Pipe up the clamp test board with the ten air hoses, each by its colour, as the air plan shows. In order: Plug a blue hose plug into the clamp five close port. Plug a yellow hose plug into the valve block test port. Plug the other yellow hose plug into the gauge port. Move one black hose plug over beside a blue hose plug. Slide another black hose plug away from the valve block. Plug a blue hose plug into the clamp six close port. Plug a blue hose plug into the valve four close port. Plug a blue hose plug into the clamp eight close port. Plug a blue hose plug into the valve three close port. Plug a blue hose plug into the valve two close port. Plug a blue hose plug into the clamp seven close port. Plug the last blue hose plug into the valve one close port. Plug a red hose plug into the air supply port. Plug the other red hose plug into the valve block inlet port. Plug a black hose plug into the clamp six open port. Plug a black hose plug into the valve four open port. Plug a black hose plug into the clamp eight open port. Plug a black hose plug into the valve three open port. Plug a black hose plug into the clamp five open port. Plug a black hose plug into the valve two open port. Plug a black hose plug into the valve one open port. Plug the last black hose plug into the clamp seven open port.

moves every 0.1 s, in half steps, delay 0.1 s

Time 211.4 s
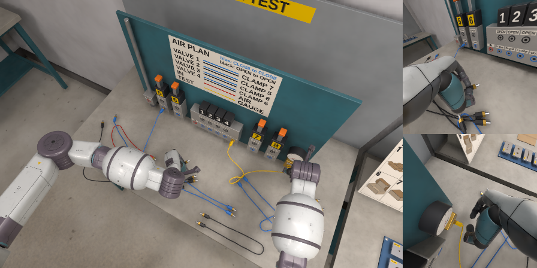C562 R589763337469584546577550460009t524537633i526579636m509555593e540708216 L473772351527595518546504411000t525456633i527429636m509444579e362715348

L500508422498528501500
L501508424498528501500t500495498i501505497e497500502
L499506425498528501500i501506497
L499506425497528499500
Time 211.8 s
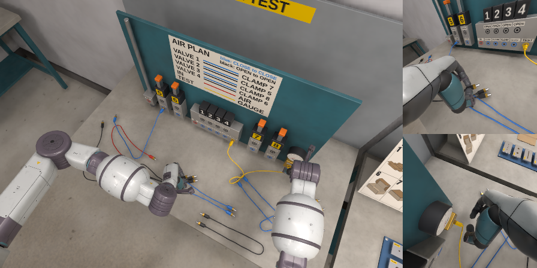C562 R589763337469584546577550460009t524537633i526579636m509555593e540708216 L474774335529595512528503404000t525456633i527429636m509444579e361716348

L494510423497528499500t500496498i501505497e496502500
L489516426500526500500
L484530434500524500500t500497499i501504498
L480544443498520501500e489522497
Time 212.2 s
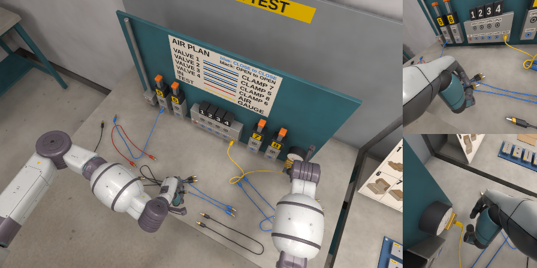C562 R589763337469584546577550460009t524537633i526579636m509555593e540708216 L472776319531595506509504400000t525456633i527429636m509444579e360718348

L484554459498516501500t500498499m500500502
L491554471498512501500i500503498m500501503
L497546486m500501503e494520497
L500534496499504498500m500501503
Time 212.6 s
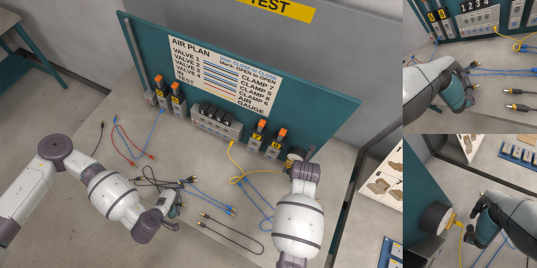C562 R589763337470584546577550460009t524537633i526579636m509555593e540708216 L469787311530595502498503400000t525457633i527429636m509445581e359723347

L501516502
L498510501500500500500
Lt500497499
Lt500496499m500499499
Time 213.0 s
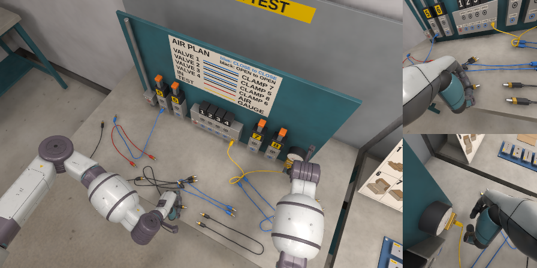C562 R589763336470584546577550460009t524537633i526579636m509555593e540708216 L469789311531595502498503400000t525457633i527430635m509446583e359723347

Li500504499m500499497
Lt501495498i501505498
Lt500498499i500502499m500500499
Lt499500500i500500499m500501502
